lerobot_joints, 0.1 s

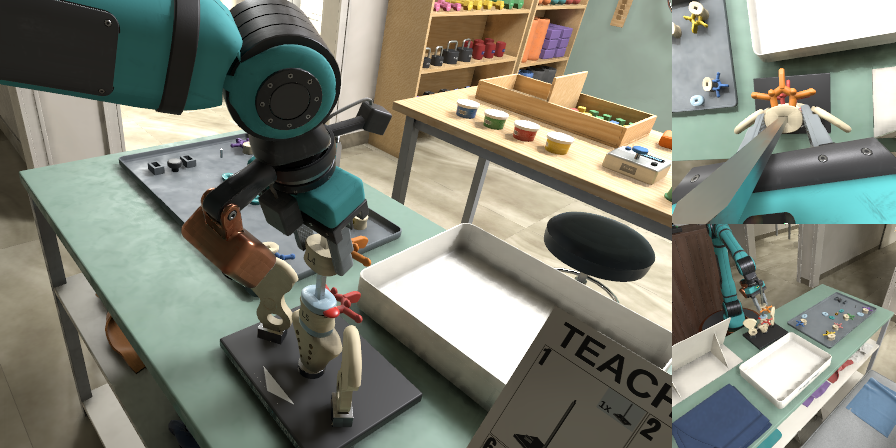R joints 14 -10 111 13 59 151, 622 -102 964, 38 10 -92, 17 -98 -3, 47. Camera 337 -446 1268, 56 65 -52, 79 -60 10
{"j1.pos": 14.5, "j2.pos": -9.7, "j3.pos": 110.9, "j4.pos": 12.7, "j5.pos": 58.9, "j6.pos": 151.2, "grip.pos": 43}

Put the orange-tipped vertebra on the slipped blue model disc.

{"j1.pos": 14.5, "j2.pos": -9.2, "j3.pos": 114.6, "j4.pos": 13.5, "j5.pos": 55.1, "j6.pos": 149.9, "grip.pos": 34}
